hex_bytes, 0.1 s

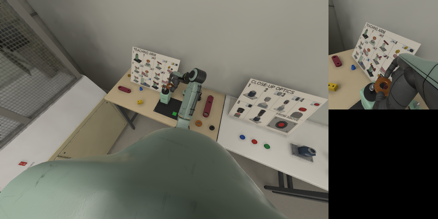R 40 604 546, -45 89 -5, -10 0 99, 28, tips 22 24 130, 22 87 131, 8 54 75, -13 52 67. Base. Head 16 60. Camera 785, 0 86 50, 100 0 0

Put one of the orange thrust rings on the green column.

8038058007F77FD7FCE51800800800800800800800800800800800800806800800800800
